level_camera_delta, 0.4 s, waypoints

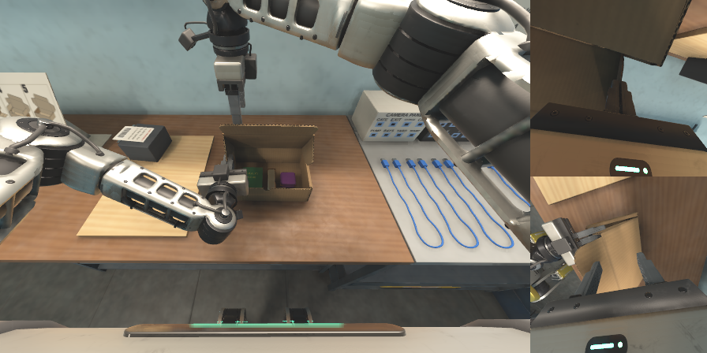R -61 239 385, 0 100 0, 3 0 100, 62. L -102 368 349, -4 16 99, -100 5 -5, 2. Base. Head 0 52. Camera 496, 0 79 62, 100 0 0

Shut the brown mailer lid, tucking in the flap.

R500511484500500500500 L500501500499500500498 B500500500 E497499
